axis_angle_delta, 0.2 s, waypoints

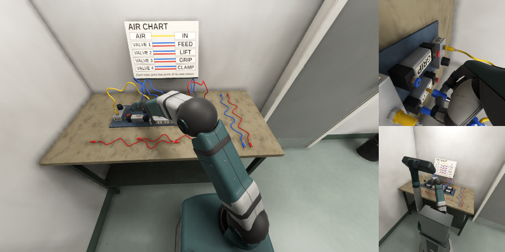R 644 459 951, 81 -4 -59, 5 100 0, 0, tips 18 35 106, 19 56 107, 7 45 63. Base. Head 0 49. Camera 18 173 1473, 66 0 -75, -1 -100 0

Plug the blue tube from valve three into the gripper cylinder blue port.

position: -0.6 0.2 -1.2; rotation: -0.49 -0.55 0.68 0.5; gripper: 0.0; thumb: 0.1 2.0 -1.3; index: 0.4 -1.9 -1.3; middle: 0.0 0.0 0.0
base: 0.0 0.0 0.0
head: -0.1 0.0
